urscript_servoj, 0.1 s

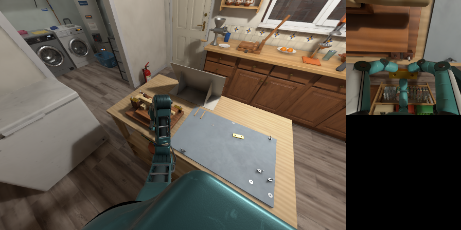R joints 56 36 111 19 -110 165, 369 -358 101, 0 2 -100, -89 46 1, 27, tips 0 -22 135, 16 9 136, -22 13 136. Torso joints 614. Base. Head -56 48. Camera 74 -65 647, 37 -55 -74, -83 -56 0
servoj([0.9690, 0.6267, 1.9376, 0.3386, -1.9242, 2.8827])
rq_move(208)
set_thumb([0.000, -0.022, 0.135])
set_index([0.016, 0.009, 0.136])
set_middle([-0.022, 0.013, 0.136])
set_torso([0.614])
set_base([0.000, 0.000, 0.0000])
set_head([-0.9788, 0.8393])

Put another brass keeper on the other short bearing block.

servoj([0.9854, 0.6502, 1.8535, 0.3486, -1.8797, 2.8500])
rq_move(233)
set_thumb([0.000, -0.021, 0.135])
set_index([0.014, 0.008, 0.134])
set_middle([-0.018, 0.010, 0.134])
